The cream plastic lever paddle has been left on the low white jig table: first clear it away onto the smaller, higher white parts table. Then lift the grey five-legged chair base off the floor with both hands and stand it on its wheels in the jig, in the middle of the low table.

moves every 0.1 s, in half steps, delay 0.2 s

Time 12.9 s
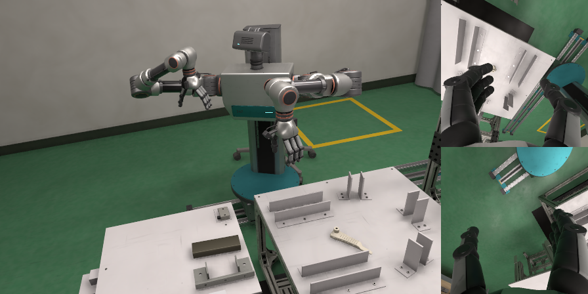C530 R444649626500600499595500470126t500425645i523574647m500574647r477574647e377629655 L537662510501600499452501588081t500555646i523456647m500456647r477456647e604617559

L571572477500548500500t500490500
L572572479500548500500t500501500i500501500m500501500r500501500
L572572479500546500500t500493499i500506499m500506499r500506499e545536508
L571572477499546498500t500498500i500501500m500501500r500501500
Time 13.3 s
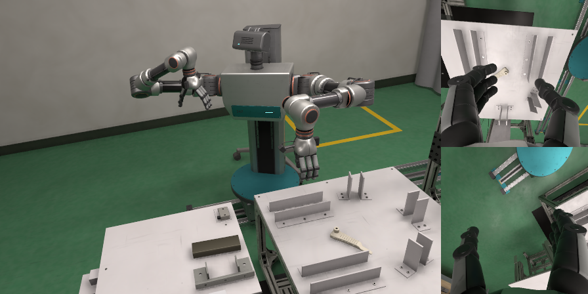C530 R444649626500600499595500470126t500425645i523574647m500574647r477574647e377629655 L553678505500600500487501599065t500545645i523462647m500462647r477462647e617627560

L571570477499548498500t500496500
L572572479500548500500t500496500i500500501m500500501r500500501
L574572477500548500500t500486498i500506499m500506499r500506499
L573572476500546500500t500497500i500499500m500499500r500499500
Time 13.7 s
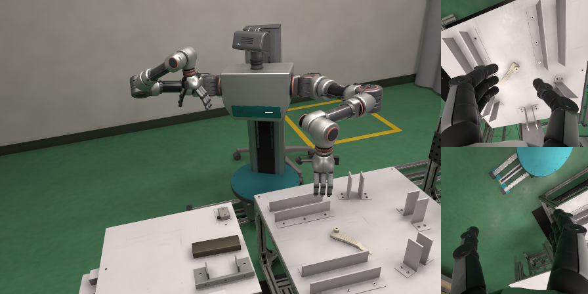C530 R444649626500600499595500470126t500425645i523574647m500574647r477574647e377629654 L569694500500600499523501597061t500542645i523464647m500464647r477464647e626636562

L567568478500544500500
L561562480499540498500i500496500m500496500r500496500
L549550484497532500500
L537536489498524501500
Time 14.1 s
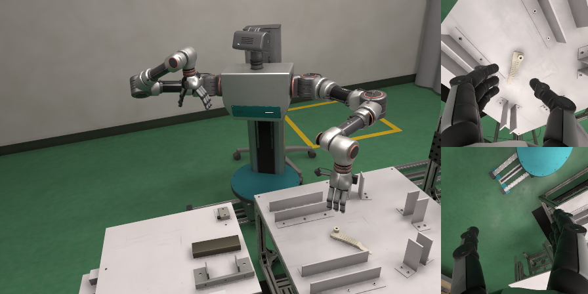C530 R444649626500600499595500470126t500425645i523574647m500574647r477574647e377629654 L584709495500600500555500584056t500537645i523464647m500464647r477464647e633644565

L521518494500514500500
hold
L498500501
hold
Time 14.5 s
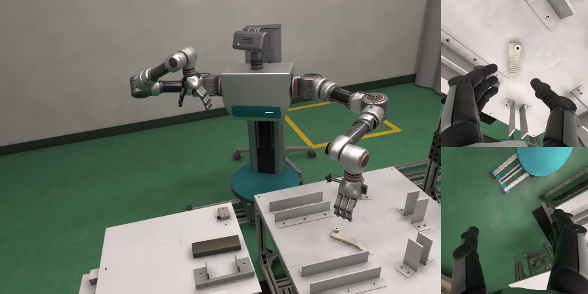C530 R444649626500600499595500470126t500425645i523574647m500574647r477574647e377629654 L591716493500600499567501574058t500538645i523463647m500463647r477463647e635648566

hold
L497522500
L494548502499498498500
L494572502
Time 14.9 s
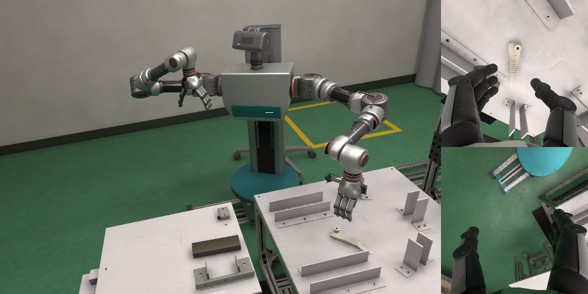C530 R444649626500600499595500470126t500425645i523574647m500574647r477574647e377629654 L591716493500600499567501574058t500538645i523463647m500463647r477463647e635648566

L497586502500498500500e490528497
L500590503
L500586503
L500572500
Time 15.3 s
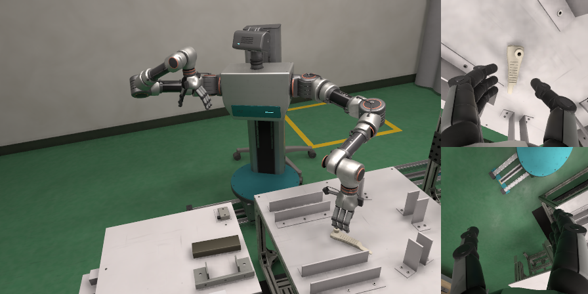C530 R444649626500600499595500470126t500425645i523574647m500574647r477574647e377629654 L590733493501600499566500575058t500538645i523463647m500463647r477463647e633654565

L500554500
L500536500
L500524500
L502516499
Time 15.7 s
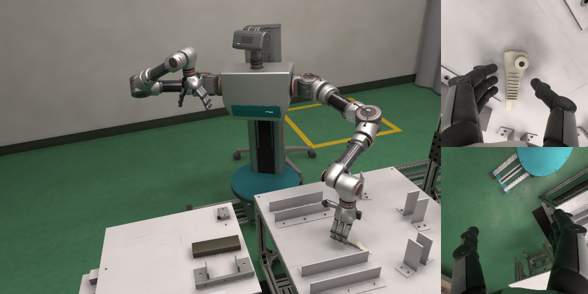C530 R444649626500600499595500470126t500425645i523574647m500574647r477574647e377629655 L590747493501600500566500575058t500538645i523463647m500463647r477463647e630661564

L500512500
hold
hold
hold
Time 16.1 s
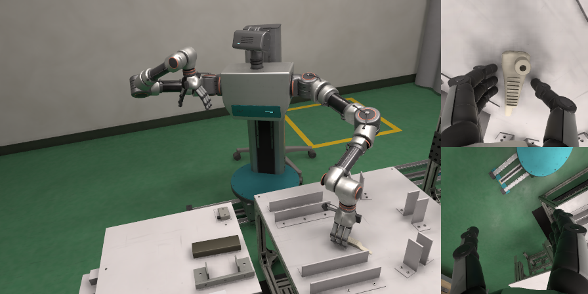C530 R444649626500600499595500470126t500425645i523574647m500574647r477574647e377629655 L590751493501600499566500575058t500538645i523463647m500463647r477463647e629663564

Lt500494500i500506500m500506500r500506500
Lt500489500i500511500m500511500r500511500
Lt500488500i500512500m500512500r500512500
Lt500488500i500512500m500512500r500512500
Lt500487500i500512500m500512500r500512500
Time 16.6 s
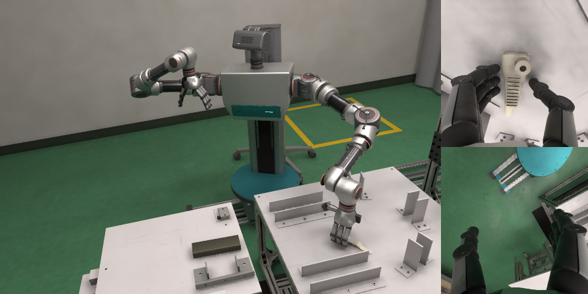C530 R444649626500600499595500470126t500425645i523574647m500574647r477574647e377629655 L590751493501600499566500575046t500533645i523469647m500469647r477469647e629663564

Lt500493500i500505500m500505500r500505500
Lt500496498i500501499m500499499r500500499
Lt500492496i500503498m500501498r500501498
Lt500489495i500505497m500503498r500503498
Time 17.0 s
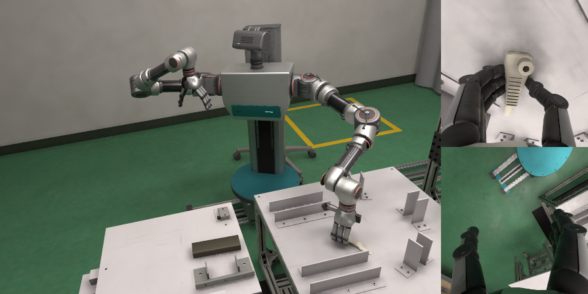C530 R444649626500600499595500470126t500425645i523574647m500574647r477574647e377629655 L590750493501600499566500575032t500527646i523476648m500477647r477477647e629663564

Li500506498
L500486500t500489497i500508498m500506499r500507499
L500464500
L500440500e515468503
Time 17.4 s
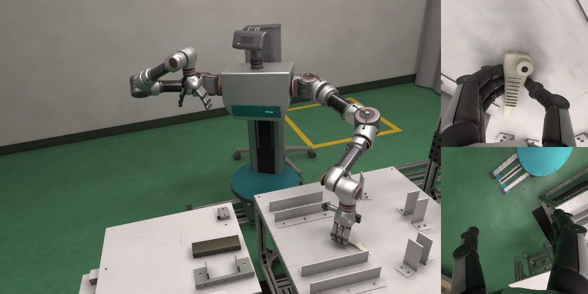C530 R444649626500600499595500470126t500425645i523574647m500574647r477574647e377629655 L590750493501600499566500575031t500525644i523474646m500476646r477475646e629663564

L500420500e517458502
L499408498
L500402497
L500406497500506500500
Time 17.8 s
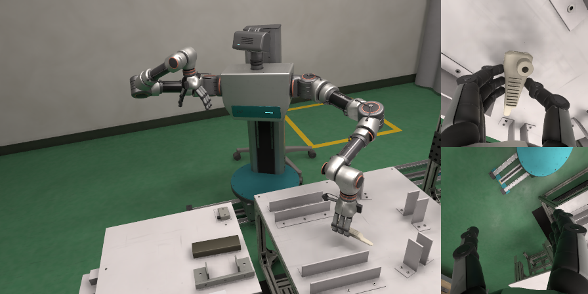C530 R444649626500600499595500470126t500425645i523574647m500574647r477574647e377629654 L589736493501600499566501575031t500525645i523475646m500477646r477476647e632657565

L500416497500520500500
L502428499502536499500
L503438498503550500500e499472498
L503444498501556502500e500474500
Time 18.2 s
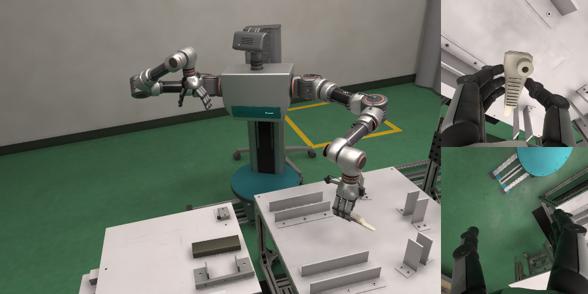C530 R444649626500600499595500470126t500425645i523574647m500574647r477574647e377630654 L590716493500600498574501568031t500525645i523475646m500477646r477477647e635649566

L503444498500556500500e500478500
L506446498502556499500e498478501
L508444497500558500500
L510446497500558500500
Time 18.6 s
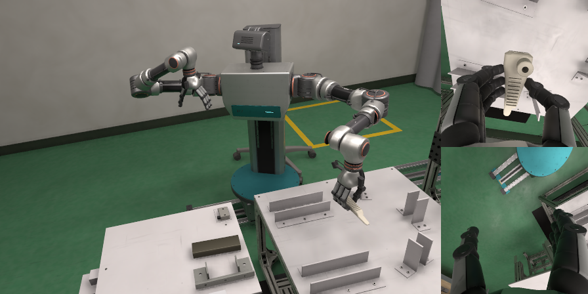C530 R444649626500600499595500470126t500425645i523574647m500574647r477574647e377629655 L590703492499600499595501531031t500525645i523475646m500477646r477477647e636644566

L512446496500558500500
L513448494502558499500
L515446493502556499500
L515446493500556500500
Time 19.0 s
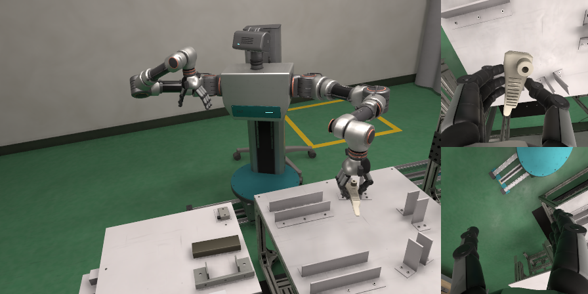C530 R444649626500600499595500470126t500425645i523574647m500574647r477574647e377629654 L593692492498600499599501487031t500525645i523475646m500477646r477477647e636640567

L517448492500558500500e493474501
L517450492500556500500
L515454493499550498500
L513464494499542498500
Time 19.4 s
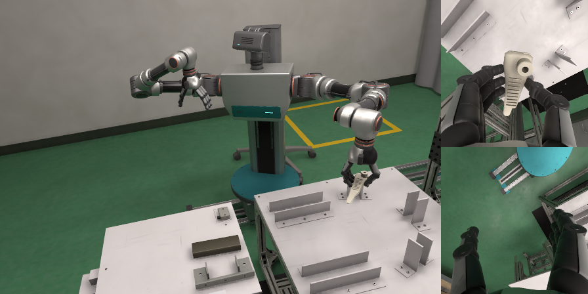C530 R444649626500600499595500470126t500425645i523574647m500574647r477574647e377629654 L596680490498600500584502446031t500525645i523475646m500477646r477477647e634635566

L509470495500532500500
L505482496500520500500
L502492499
hold
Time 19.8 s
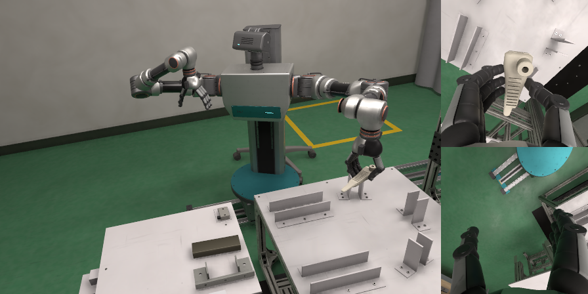C530 R444649626500600499595500470126t500425645i523574647m500574647r477574647e377629654 L599672489498600500565501424031t500525645i523475646m500477646r477477647e633632566

L500500500500500500500
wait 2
B501498497
B506490486
B512479472
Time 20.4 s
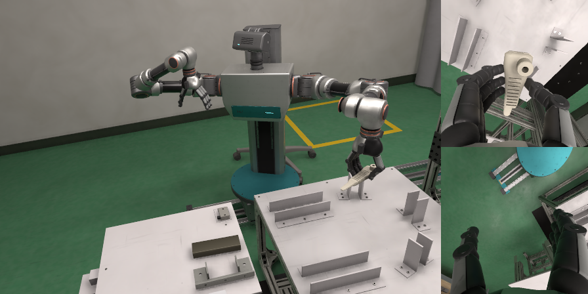C530 R444649626500600499595500470126t500425645i523574647m500574647r477574647e377629654 L599672489498600500564501423031t500525645i523475646m500477646r477477647e633632566

B518468458
B524460446
B530455437
L500500500 B535452432
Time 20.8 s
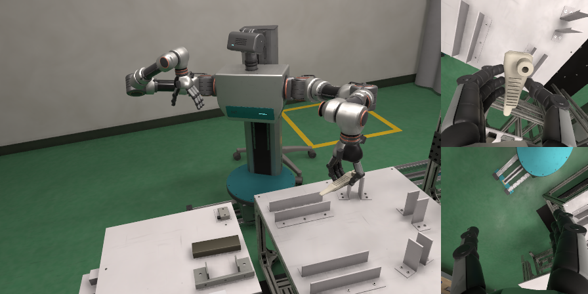C530 R431649631499600499593500462126t500425645i523574647m500574647r477574647e366629665 L575672482498600500557502418031t500525645i523475646m500477646r477477647e614632557

B538452430
B539456431
B539461435
B536468443
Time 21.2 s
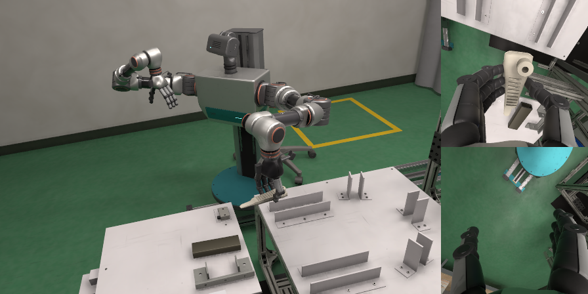C530 R397649645500600499583500444126t500425645i523574647m500574647r477574647e341629692 L508672471499600501540501408031t500525645i523475646m500477646r477477647e561632535

B530475453
B522483466
B513491480
hold
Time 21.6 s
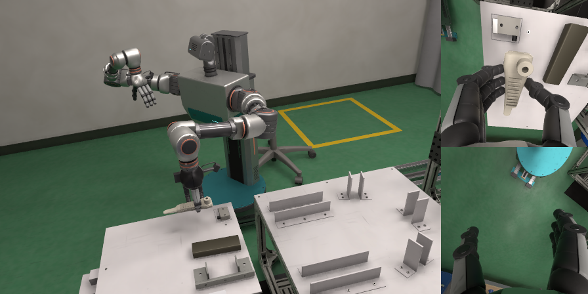C530 R371649659500600499572500430126t500425645i523574647m500574647r477574647e325630715 L449672468499600501523501403031t500525645i523475646m500477646r477477647e514632522

hold
hold
hold
hold
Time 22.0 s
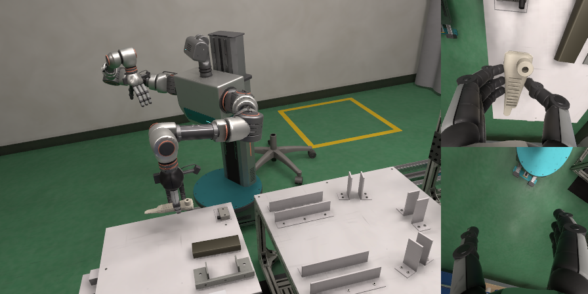C530 R368649662500600499569500428126t500425645i523574647m500574647r477574647e322630720 L439672468499600501519501402031t500525645i523475646m500477646r477477647e505632520

hold
hold
L502522503
L505548503
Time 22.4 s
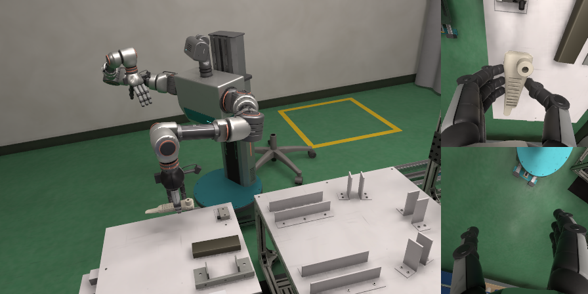C530 R368649662500600500569500428126t500425645i523574647m500574647r477574647e322630720 L439672468499600501519501402031t500525645i523475646m500477646r477477647e505632520

L506568501
L503574500
L501562502
L501546502
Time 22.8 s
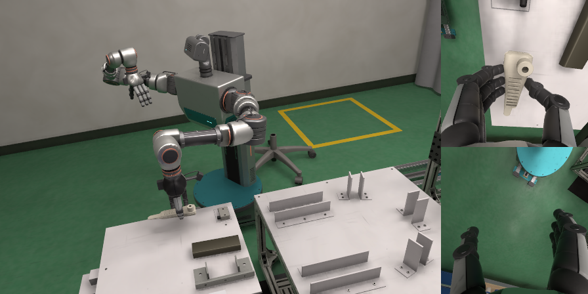C530 R368649662500600499569500428126t500425645i523574647m500574647r477574647e322630720 L440681469499600501519501402031t500525645i523475646m500477646r477477647e508636519

L501532502
L500520500
L500508500
hold
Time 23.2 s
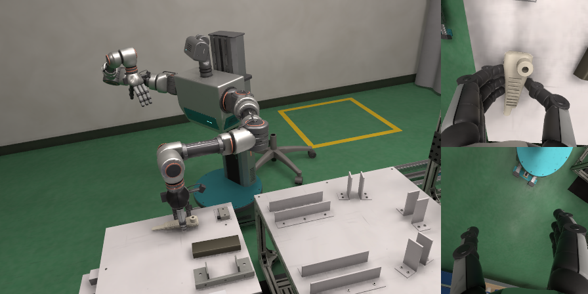C530 R368649662500600499569500428126t500425645i523574647m500574647r477574647e322630720 L440692469499600501519501402031t500525645i523475646m500477646r477477647e509641519

R500500500 L500502500499500498500
hold
hold
Lt500492498i500505499m500503499r500505498
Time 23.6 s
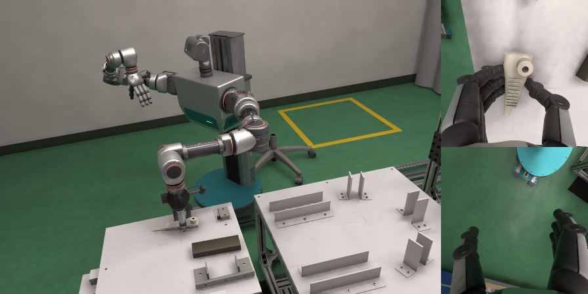C530 R368649663500600499569500428126t500425645i523574647m500574647r477574647e322630720 L440693469499600501519501402031t500525645i523475646m500477646r477477647e509642519

Lt500497500i500502500m500501500r500502500
Lt500501500i500499500m500499500r500499500
Lt500501500i500499500m500499500r500498500
L500504500t500502500i500498500m500498500r500498500
Lt500502500i500497500m500497500r500497500
